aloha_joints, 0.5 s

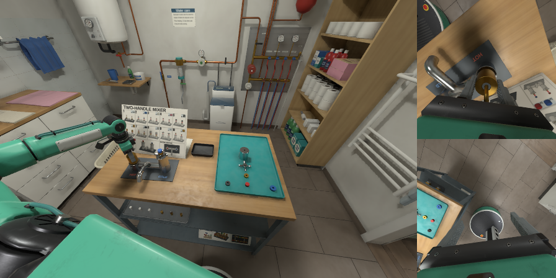R joints 100 83 -81 123 -79 105 -104, 421 -421 1142, 0 0 -100, -57 -82 0, 110. L joints 25 85 -36 98 84 -79 162, 467 596 920, 0 0 -100, 50 87 0, 46. Torso joints 678. Base. Camera 134 30 1478, 71 26 -65, 35 -94 0
[0.429, 1.482, -0.634, 1.712, 1.461, -1.380, 2.820, 0.42, 1.737, 1.448, -1.411, 2.149, -1.373, 1.825, -1.807, 1.00, 0.678, 0.000, 0.000, 0.000]

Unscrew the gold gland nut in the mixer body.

[0.431, 1.479, -0.632, 1.710, 1.458, -1.385, 2.526, 0.57, 1.737, 1.447, -1.411, 2.148, -1.373, 1.825, -1.807, 1.00, 0.678, 0.000, 0.000, 0.000]
